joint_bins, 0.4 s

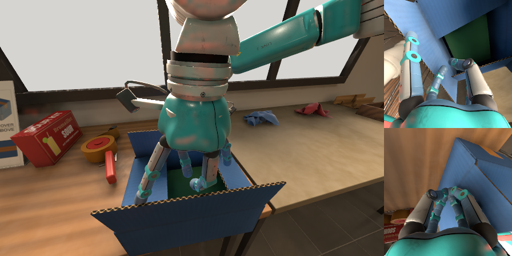R joints 77 42 -91 79 -66 66 76, 457 -145 118, -27 28 -92, -78 50 38, 0, tips 0 -5 123, 5 0 123, 0 5 123, -5 0 123. L joints 118 7 -106 100 -68 53 116, 290 -61 185, 0 5 -100, 97 24 2, 7, tips 0 10 123, 74 0 124, 0 -10 123, -73 0 123. Torso joints 527. Base. Head -16 30. Camera 163 -25 346, 83 -24 -50, -27 -96 0

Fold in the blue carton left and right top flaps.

128 128 128 127 128 128 128 0 128 128 128 128 128 128 128 128 128 128 128 128 128 128 128 128 128 128 128 14 128 128 128 128 128 128 128 128 128 128 128 128 128 128 128 128 128 128
